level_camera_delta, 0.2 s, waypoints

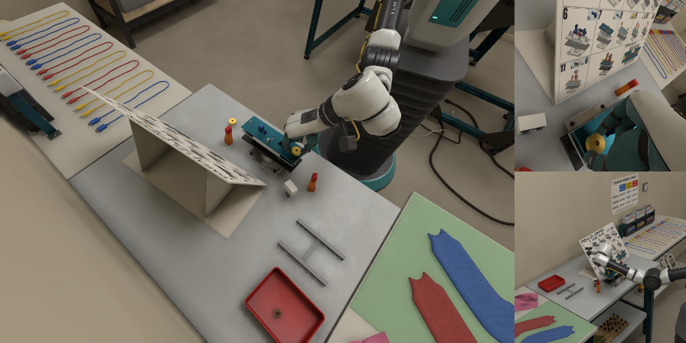R 117 518 365, 6 100 2, -98 5 19, 9, tips 16 30 124, 15 64 125, 7 44 63, -10 41 57, -22 41 51. Base. Camera 630, 2 87 50, 100 -2 0

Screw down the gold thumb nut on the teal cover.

R500499500500500500491t500508498i501492498m500500500r500500500l501499500 B500500500
